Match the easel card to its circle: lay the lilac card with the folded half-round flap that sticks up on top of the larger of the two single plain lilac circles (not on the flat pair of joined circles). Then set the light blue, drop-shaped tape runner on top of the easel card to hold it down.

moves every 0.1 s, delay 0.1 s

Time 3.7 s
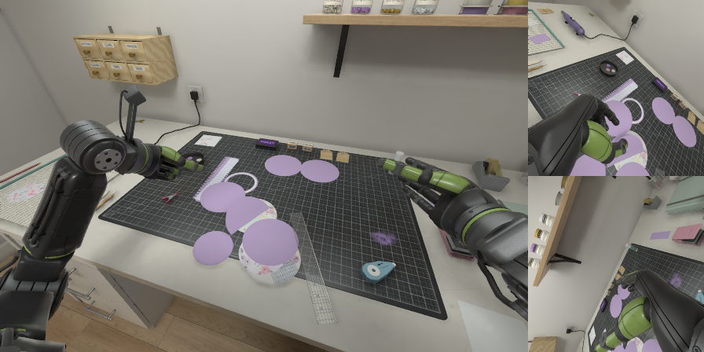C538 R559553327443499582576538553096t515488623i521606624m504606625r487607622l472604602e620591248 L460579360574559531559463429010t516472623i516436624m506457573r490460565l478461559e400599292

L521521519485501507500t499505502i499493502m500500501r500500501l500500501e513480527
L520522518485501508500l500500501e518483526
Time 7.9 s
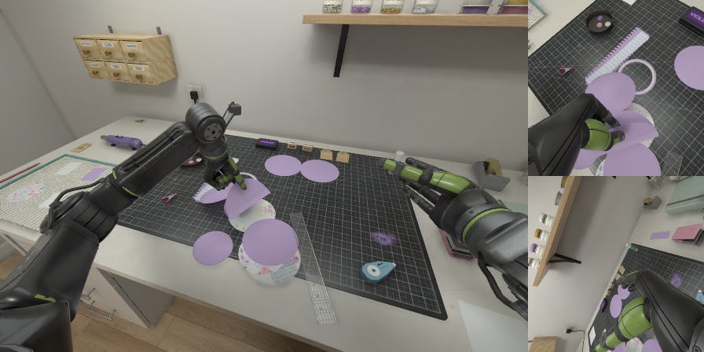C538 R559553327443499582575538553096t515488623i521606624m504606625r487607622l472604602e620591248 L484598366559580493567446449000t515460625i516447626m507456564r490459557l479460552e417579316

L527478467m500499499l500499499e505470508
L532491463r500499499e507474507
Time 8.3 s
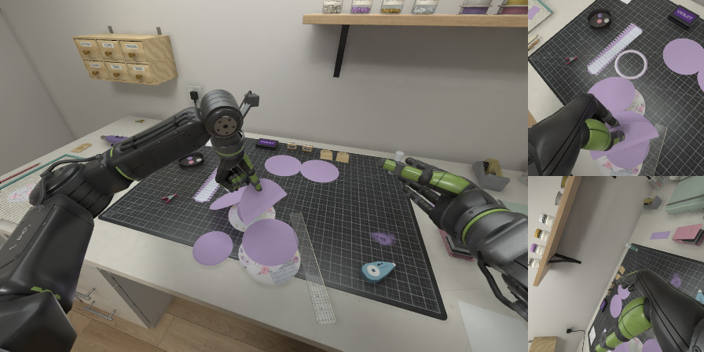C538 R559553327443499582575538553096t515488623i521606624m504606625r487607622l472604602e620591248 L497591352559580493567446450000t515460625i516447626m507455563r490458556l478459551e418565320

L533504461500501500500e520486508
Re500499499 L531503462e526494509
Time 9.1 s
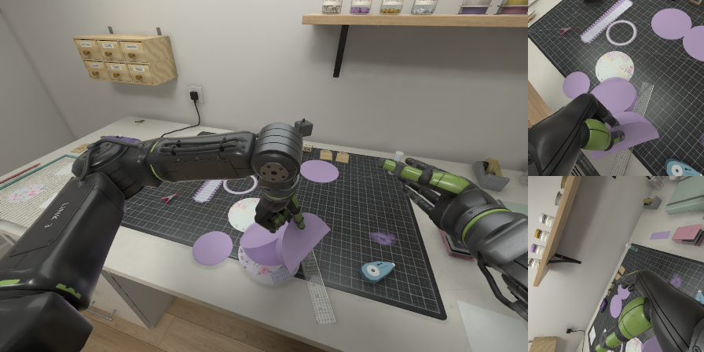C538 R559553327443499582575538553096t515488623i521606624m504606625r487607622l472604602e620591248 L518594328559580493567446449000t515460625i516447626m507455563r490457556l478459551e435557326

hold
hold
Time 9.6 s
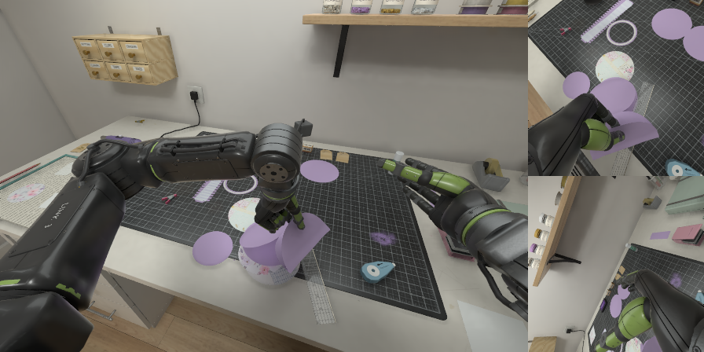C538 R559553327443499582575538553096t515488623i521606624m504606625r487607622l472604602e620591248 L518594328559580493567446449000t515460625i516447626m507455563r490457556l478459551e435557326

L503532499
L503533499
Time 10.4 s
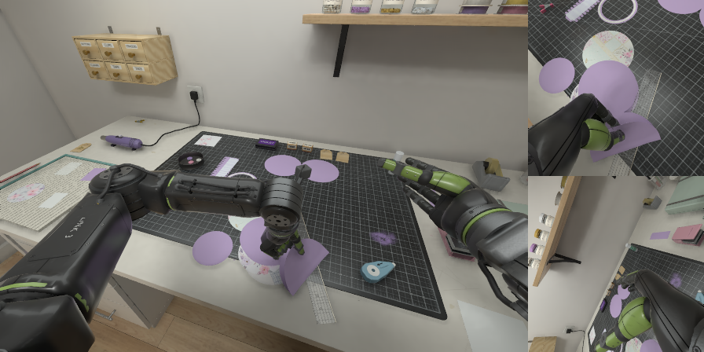C538 R559553327443499582575538553096t515488623i521606624m504606625r487607622l472604602e620590248 L521618328559581492567446449000t515460625i516447626m507455563r490457556l478459551e436570325

Lt500514499i499485499m500503509r500504507l501503506
Lt500516500i499483500m500502506r500502508l501501507
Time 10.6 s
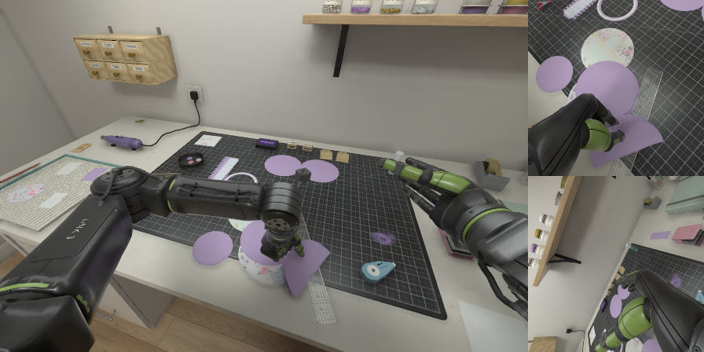C538 R559553327443499582575538553096t515488623i521606624m504606625r487607622l472604602e620590248 L521620328559580492567446449000t515461625i516446626m507455565r490458558l478460552e436570325

Li499485500m500500502
Lt500506500i499494500m500500502
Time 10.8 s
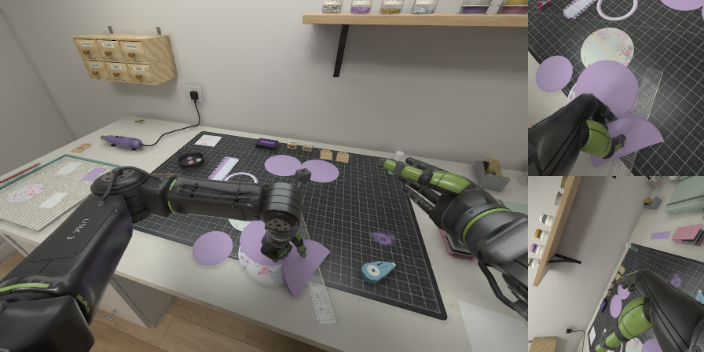C538 R559553327443499582575538553096t515488623i521606624m504606625r487607622l472604602e620590248 L521620328559580492567446449009t515470624i516436625m507458571r490460563l479461557e436570325

Lt500501500i500499500l500500501
Rm500499500 Li500501500m500500502r500500501
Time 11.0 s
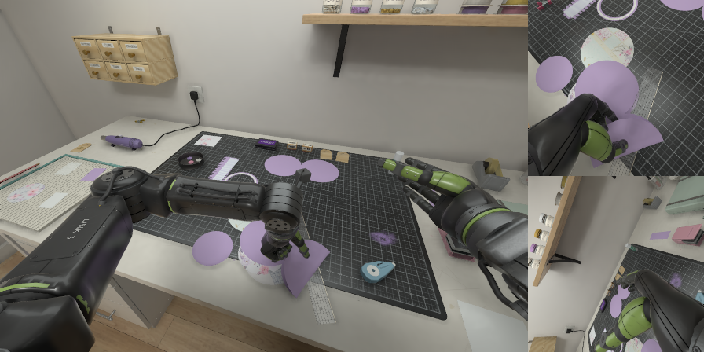C538 R559553327443499582575538553096t515488623i521606624m504606625r487607622l472604602e620590248 L521620328559581492567446449018t515476624i515430625m507457572r490460565l479461559e436570325

Ri498500500m500488501r500494501l500499500 Li500501500m500499502
Ri496500500m500457488r500467498l502482507
Ri495500500m501442464r502438474l505451500
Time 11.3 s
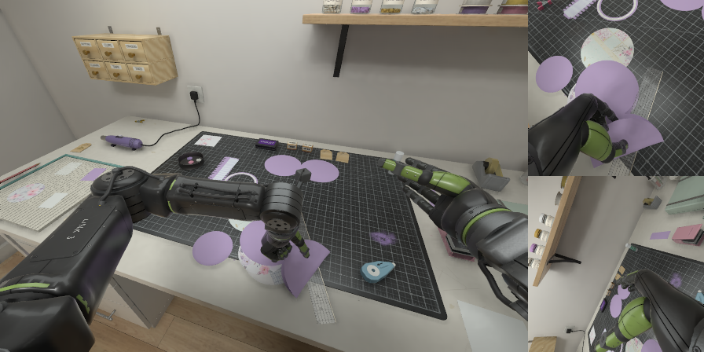C538 R559553327443499582575538553096t515488623i521606624m504604626r487606622l472604602e620590248 L521620328559581492567446449017t515476624i515430625m507457573r490460566l479461559e436570325

Rm502455454r502444453l507437475
Ri498500500m502479464r503467451l505454453
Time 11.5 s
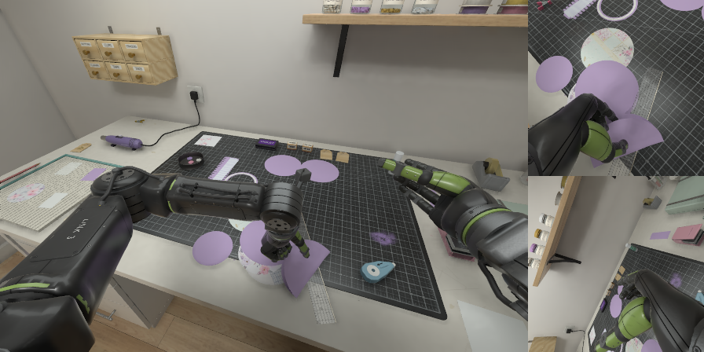C538 R559553327443499582575538553082t515488623i518606624m504565614r486572619l473584609e620590248 L521620328559581492567446449017t515476624i515430625m507457574r490460566l479461559e436570325

Rm501495484r502492471l503482460
Rm501498493l500499479
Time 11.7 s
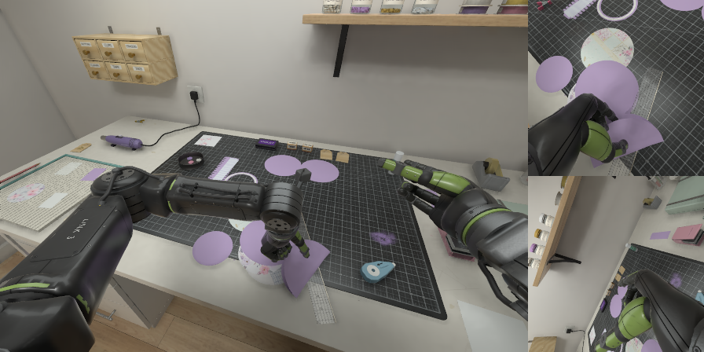C538 R559553327443499582575538553072t515488623i516604624m506546582r490541580l478539582e620590248 L521620328559581492567446449017t515476624i515430625m507457574r490460566l479461559e436570325

Rm500499495l501500496
R501504499500498498500t500510501i499490501r500501496l501501496 L497498502
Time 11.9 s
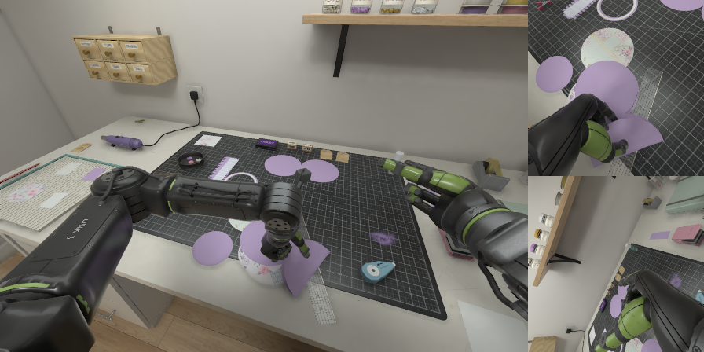C538 R559553327443499582575538553072t515488623i516605624m506544578r490539570l478538563e620590248 L521620328559581492567446449017t515476624i515430625m507457574r490460566l479461559e436570325

R504514498500494494500t500512501i499489501 L493496506
R507519497500490490500t500513501i500487501l500501498 L490493509
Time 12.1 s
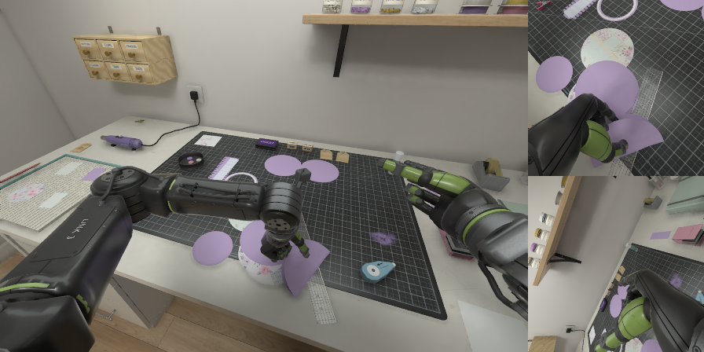C538 R560554327442500581575538554069t515490624i515603625m506544574r490540569l479538562e621591247 L521619328559581492567446449017t515476624i515430625m507457574r490460566l479461559e435570325

R507519497500487488500t500512500i500487500 L488490510
R506517498500487488500t500504501i500496501 L488483509
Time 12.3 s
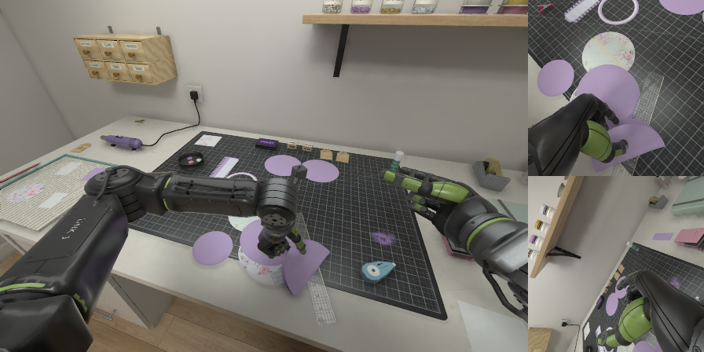C538 R561559326436504577574532559054t515499624i515594625m506543574r490540567l479539559e624590239 L519618330559581492567446449017t515476624i515430625m507457574r490460566l479461559e433570325

R506516498500487488500t501516500i501484500m500500498r500500498l500500499 L490473508
R505516498500487487500t500505500i500496500m500500501r500500499l501500500 L490464506
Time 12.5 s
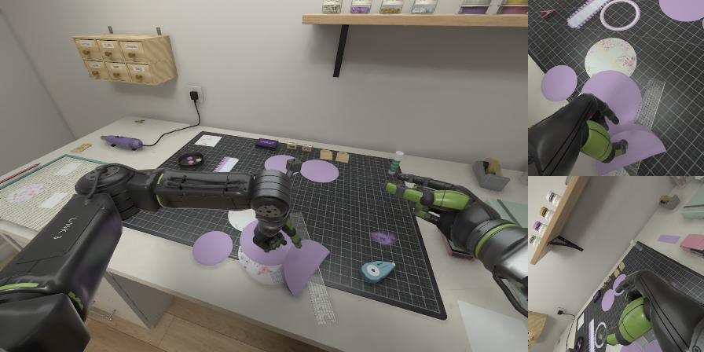C538 R562563326430511570570525567045t515505625i515587626m506543574r490540567l479539560e627588231 L516615332559580493567446449017t515476624i515430625m507457574r490460566l479461559e430568324

R506516498500487487500t500501499i500498499m500500501l500500501 L485459507
R506516498500487487500t499499500i499503500r500500501l500500501 L477460509e479478495
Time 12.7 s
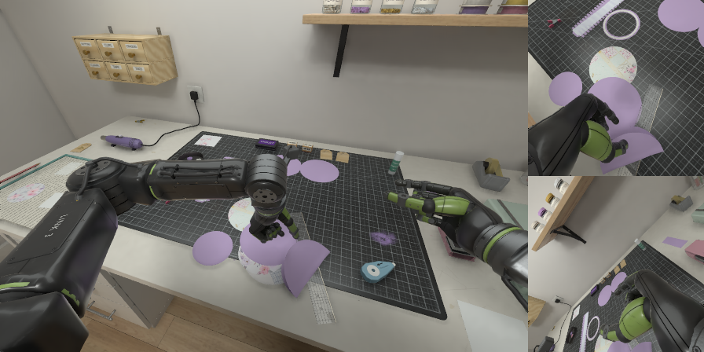C538 R563567325424518563565519573034t516512625i516579626m506543573r490540565l479539559e630584225 L514607334559580493567446449017t515476624i515430625m507457574r490460566l479461559e429564324

R505516498499487487500 L467466511
R504515499499487487500 L460473512
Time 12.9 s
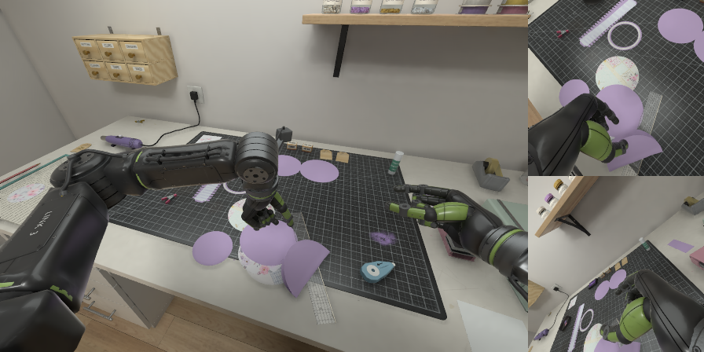C538 R564571325421526555559513580039t515509624i515583625m506543574r490540566l479539560e631580221 L509599336559580493567446449017t515476624i515430625m507457574r490460566l479461559e424560323

R504516499500487487500t500501500 L457479513
R504516499500487487500 L456480513
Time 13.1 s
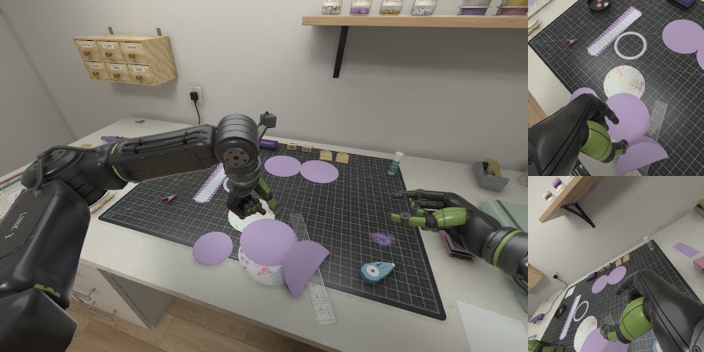C538 R566576325418534547552508585037t515511625i515583626m506543574r490540566l479539560e632577219 L501593339559581493567446449017t515476624i515430625m507457574r490460566l479461559e417557320

R504516498500487487500 L456481513
R504515498500486487500 L456481513
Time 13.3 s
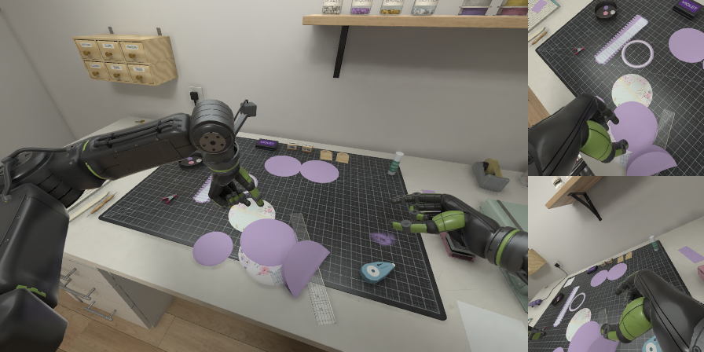C538 R567580324418542539544503590037t515511625i515583626m506543574r490540566l479539560e633574218 L491589342559580493567446449017t515476624i515430625m507457574r490460566l479461559e409556316

R504515499500487487500 L457481513
R503516499500487487500 L459482512499500500500
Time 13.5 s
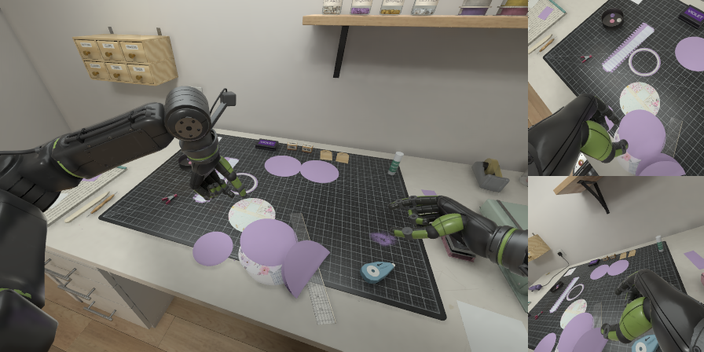C538 R568584324419549531535500594037t515511625i515583626m506543574r490540566l479539560e633573219 L482585345559580493567446449017t515476624i515430625m507457574r490460566l479461559e402555311

R503516498500486487500 L464485510
R503516498500486487500 L473488508
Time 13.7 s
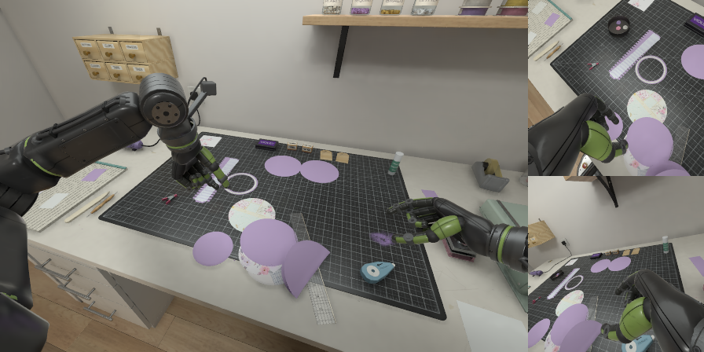C538 R569588323421557523526497597037t515511625i515583626m506543574r490540566l479539560e633574221 L473581348559580492567446449017t515476624i515430625m507457574r490460566l479461559e397555307

R503516499500487487500 L487494503
R502517499500487488500
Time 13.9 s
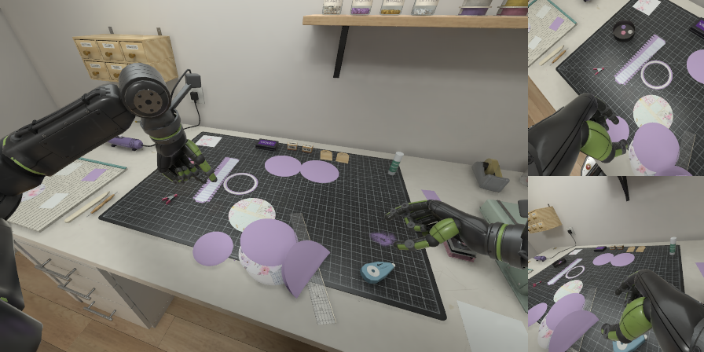C538 R570592323425565515515495599037t515511625i515583626m506543574r490540566l479539560e633574223 L466579350559580492567446449017t515476624i515430625m507457574r490460566l479461559e395554304

R503517499500487488500
R502517499500487487500
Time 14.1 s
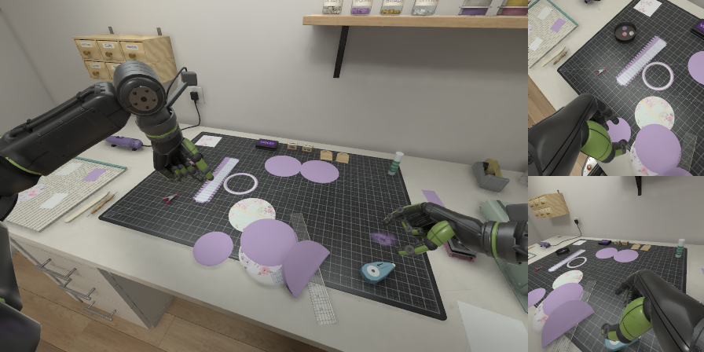C538 R571596323430571508505494600037t515511625i515583626m506543574r490540566l479539560e632576225 L465579350559580492567446449017t515476624i515430625m507457574r490460566l479461559e394554304

R502516499500487487500
R502516499500487487500
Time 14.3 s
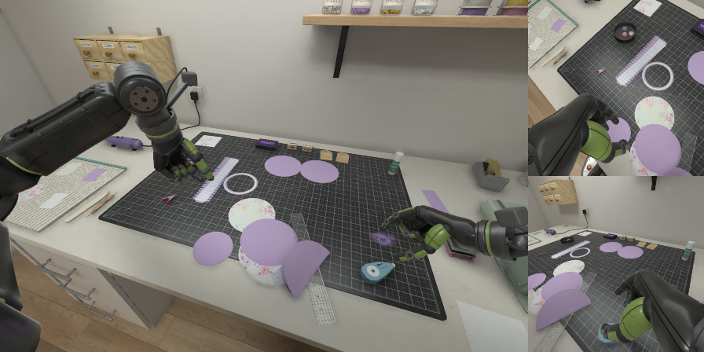C538 R571600322437578501494494600037t515511625i515583626m506543574r490540566l479539560e631577228 L466579350559580492567446449017t515476624i515430625m507457574r490460566l479461559e394554304

R501517498500487487500
R501518498500488487500
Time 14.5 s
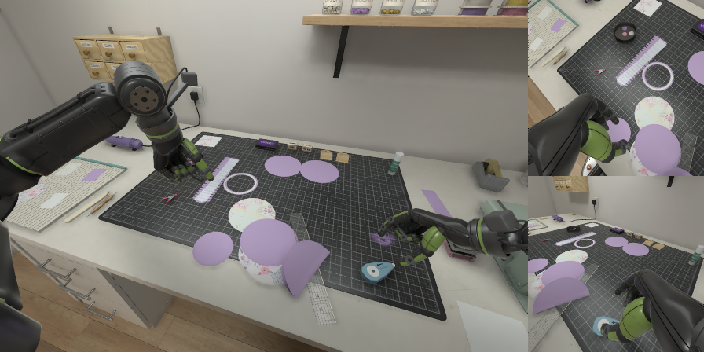C538 R572604322445583495484496599037t515511625i515583626m506543574r490540566l479539560e631578231 L466579350559580492567446449017t515476624i515430625m507457574r490460566l479461559e394554304

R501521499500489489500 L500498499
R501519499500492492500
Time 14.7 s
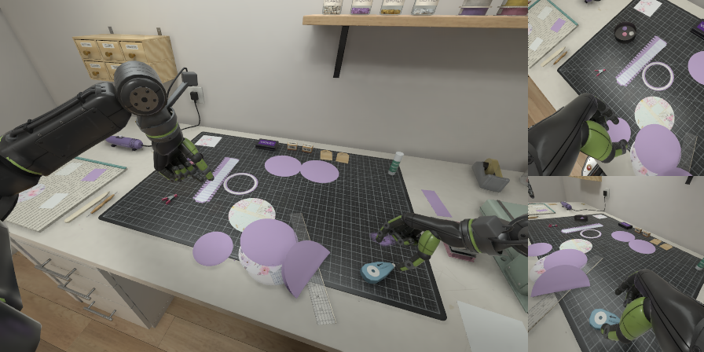C538 R573609322454588490475498597037t515511625i515583626m506543574r490540566l479539560e630578234 L466579350559580492567446449017t515476624i515430625m507457574r490460566l479461559e394554304

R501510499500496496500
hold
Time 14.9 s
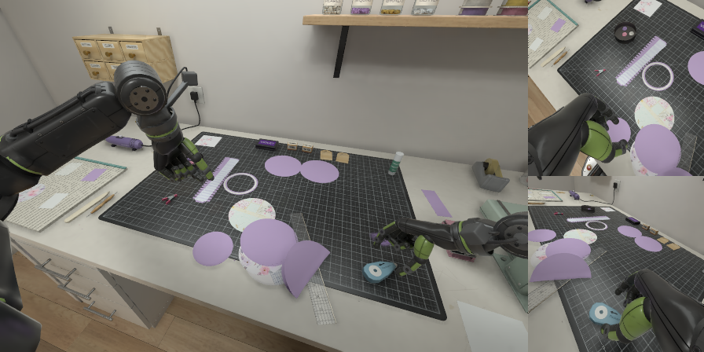C538 R573613321461591487468500595037t515511625i515583626m506543574r490540566l479539560e629580236 L466579350559580492567446449017t515476624i515430625m507457574r490460566l479461559e394554304

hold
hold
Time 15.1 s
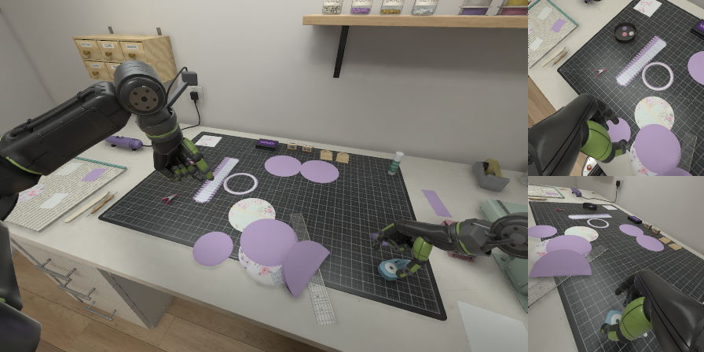C538 R573614321462591487467500594037t515511625i515583626m506543574r490540566l479539560e629580236 L466578350559580492567446449017t515476624i515430625m507457574r490460566l479461559e394554304

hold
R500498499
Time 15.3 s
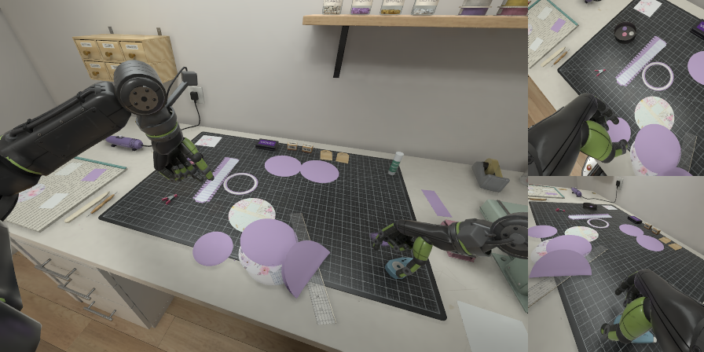C538 R573614321462591487467500594037t515511625i515583626m506543574r490540566l479539560e629580236 L466578350559580492567446449017t515476624i515430625m507457574r490460566l479461559e394554304

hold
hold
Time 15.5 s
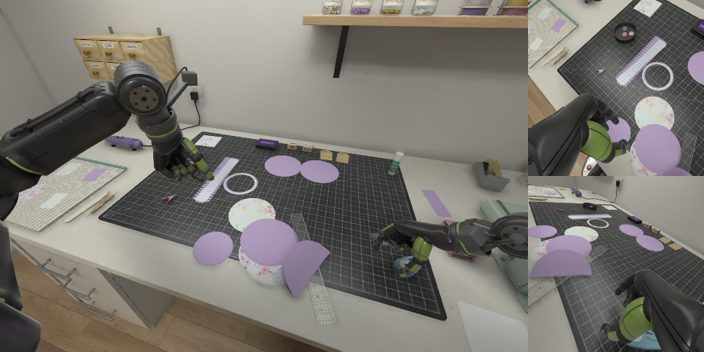C538 R573614321462591487467500594037t515511625i515583626m506543574r490540566l479539560e629580236 L466578350559580492567446449017t515476624i515430625m507457574r490460566l479461559e394554304

hold
R501498498503500493500
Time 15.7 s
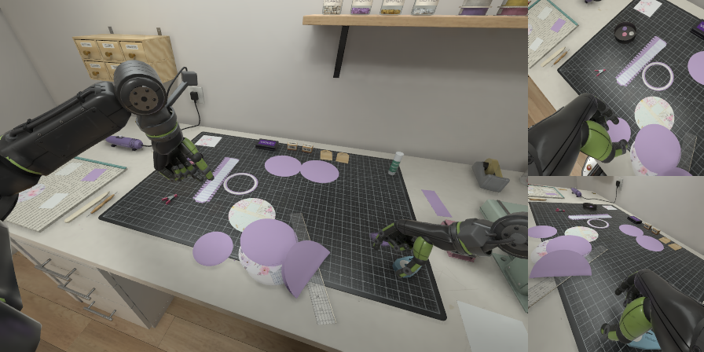C538 R573614321462591487467500594037t515511625i515583626m506543574r490540566l479539560e629580236 L466578350559580492567446449017t515476624i515430625m507457574r490460566l479461559e394554304

R503497498505500486500
R503497498506500484500
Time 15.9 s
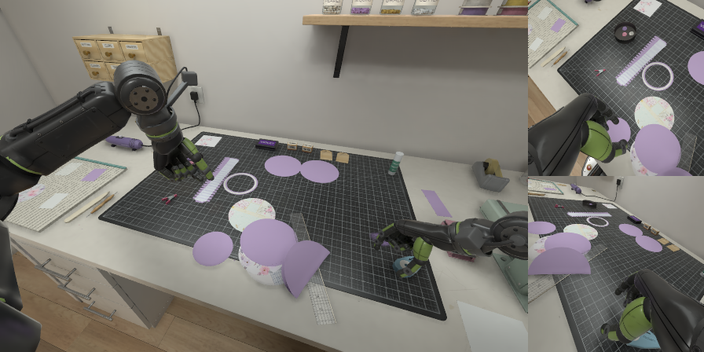C538 R574614321468594489467500594037t515511625i515583626m506543574r490540566l479539560e629579236 L466578350559580492567446449017t515476624i515430625m507457574r490460566l479461559e394554304

R503497498506499483500
R503498498506499483500
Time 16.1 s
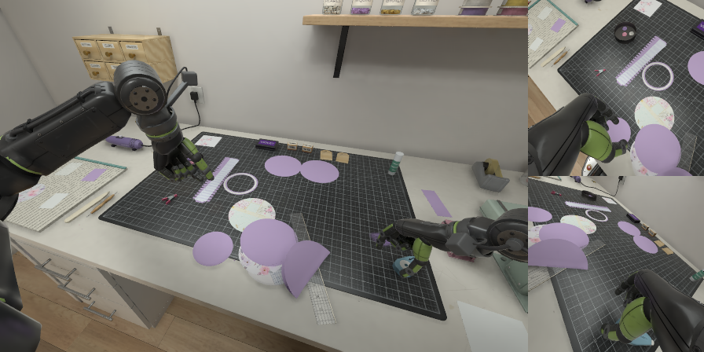C538 R575613321480598493467500594037t515511625i515583626m506543574r490540566l479539560e630578236 L466578350559580492567446449017t515476624i515430625m507457574r490460566l479461559e394554304

R502498499506499484500
R502499498506499484500
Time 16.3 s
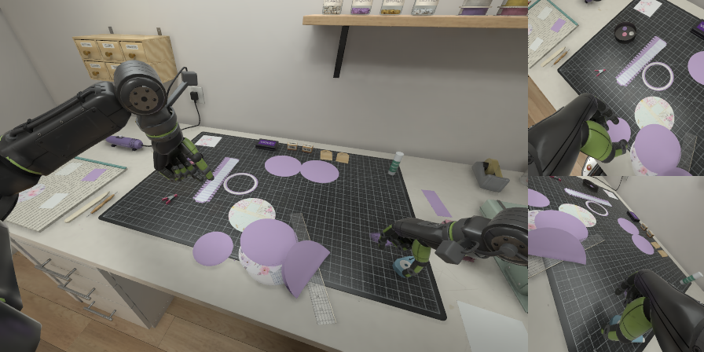C538 R576613321493600498466500594037t515511625i515583626m506543574r490540566l479539560e630577237 L466578350559580492567446449017t515476624i515430625m507457574r490460566l479461559e394554304

R502499498506500483500
R502499498506500483500
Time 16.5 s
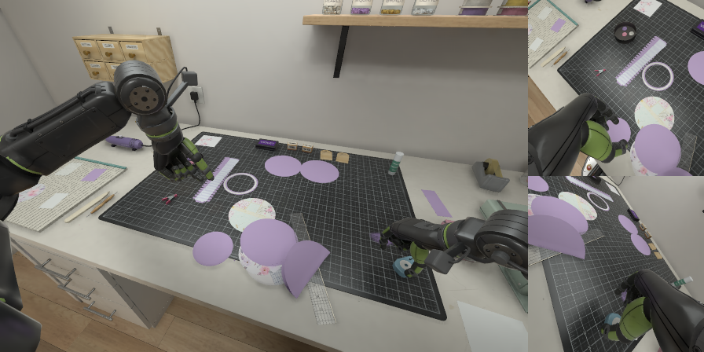C538 R577613321505600502466500594037t515511625i515583626m506543574r490540566l479539560e630576238 L466578350559580492567446449017t515476624i515430625m507457574r490460566l479461559e394554304

R502499498506499483500
R503500498506499483500
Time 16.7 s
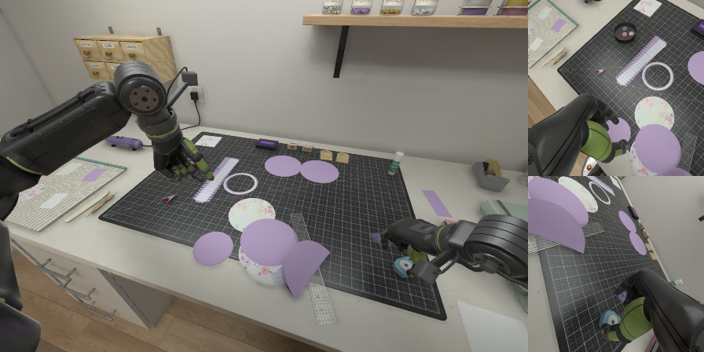C538 R578613321518598507465500594037t515511625i515583626m506543574r490540566l479539560e629576239 L466578350559580492567446449017t515476624i515430625m507457574r490460566l479461559e394554304

R503500498506500484500 L500499499
R503500499506500484500
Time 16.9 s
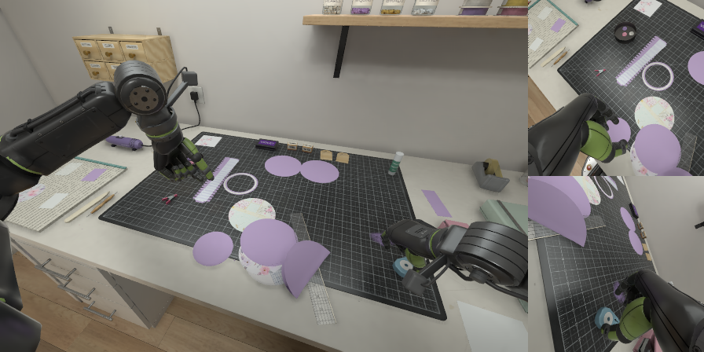C538 R579613321530595511465500594037t515511625i515583626m506543574r490540566l479539560e629576240 L466578350559580492567446449017t515476624i515430625m507457574r490460566l479461559e394554304

R503500499506499483500
R503501498506499483500
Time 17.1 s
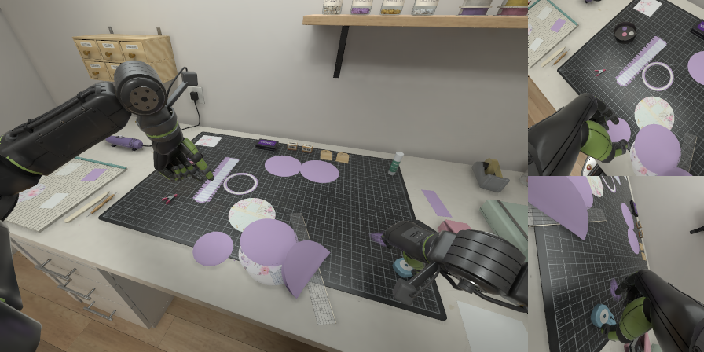C538 R581613321541590516465500594037t515511625i515583626m506543574r490540566l479539560e628577242 L466579350559580492567446449017t515476624i515430625m507457574r490460566l479461559e394554304

R503502498506499485500
R502501498503500491500
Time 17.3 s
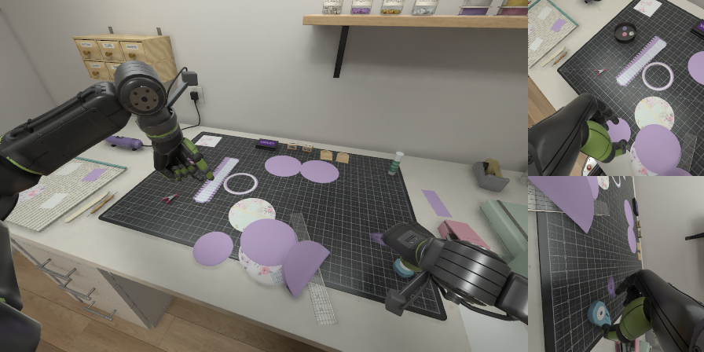C538 R582613321552583520464500593037t515511625i515583626m506543574r490540566l479539560e627578244 L466579350559580492567446449017t515476624i515430625m507457574r490460566l479461559e394554304

R501499499501500497500
hold
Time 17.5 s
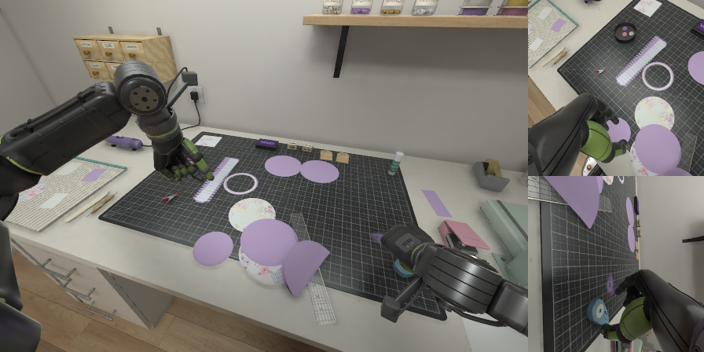C538 R582614321556580521464500593037t515511625i515583626m506543574r490540566l479539560e626579245 L466579350559580492567446449017t515476624i515430625m507457574r490460566l479461559e394554304

hold
R505507501
R509514503
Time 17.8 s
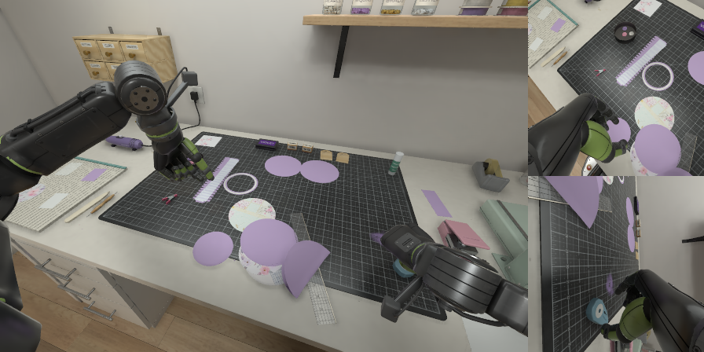C538 R582613321556580522464500593037t515511625i515583626m506543574r490540566l479539560e626579245 L466579350559580492567446449017t515476624i515430625m507457574r490460566l479461559e394554304

R510518503500501500500
R509518502t500505500i500495500
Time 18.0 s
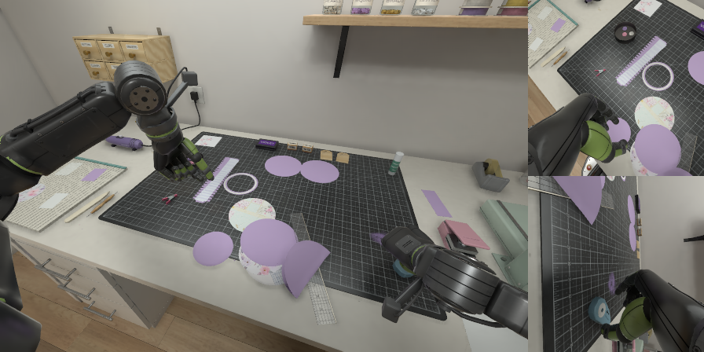C538 R584617322556580522464500593037t515511625i515583626m506543574r490540566l479539560e627580243 L466579350559580492567446449017t515476624i515430625m507457574r490460566l479461559e394554304

R507515501t500511500i500489500
R505511501i500489500
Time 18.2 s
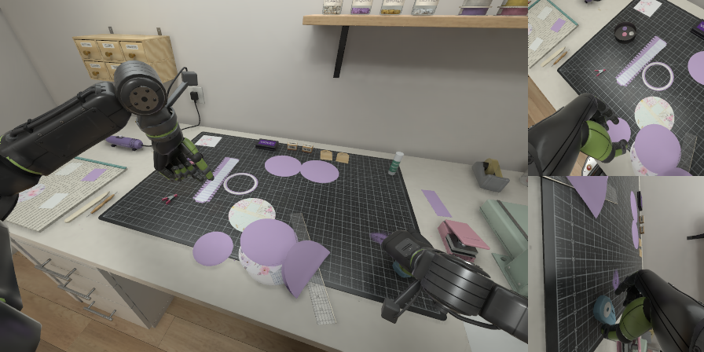C538 R586621323557580521465500594036t515512625i515582626m506543574r490540566l479539560e627581242 L466579350559580492567446449017t515476624i515430625m507457574r490460566l479461559e394554304

R503506500t500511500i500487500
Rt500500499i500497499
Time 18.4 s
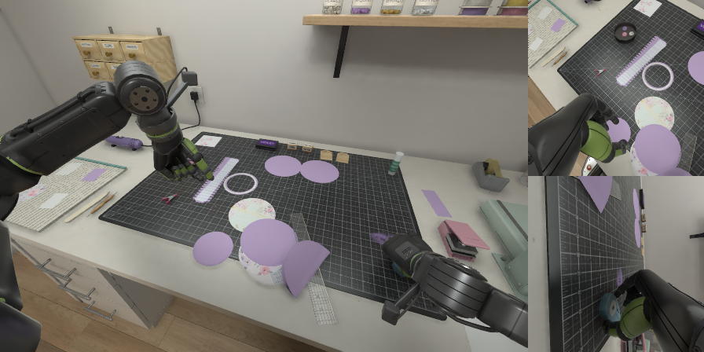C538 R587624323557580521465500594025t515519625i515574626m506543574r490540566l479539560e627582241 L466579350559580492567446449017t515476624i515430625m507457574r490460566l479461559e394554304

Rt501503499i501493499m500500499r500500499l500500499
Rt501505499i501493498m500500497r500500497l500500497
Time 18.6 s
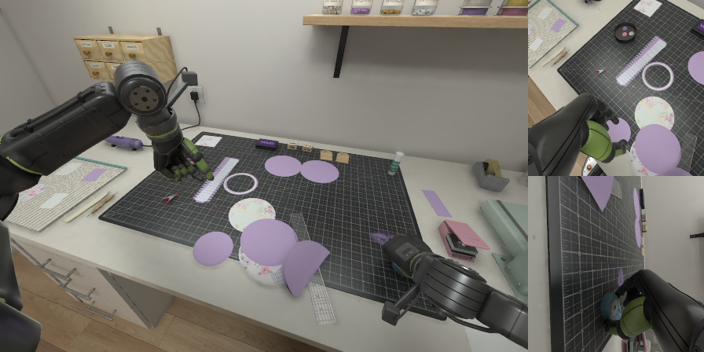C538 R587624324557580521465500594023t514520625i514573626m506543574r490540566l479539560e627582241 L466579350559580492567446449017t515476624i515430625m507457574r490460566l479461559e394554304

Rt501507499i501493499l501500497
R500499499m500500497r500500497
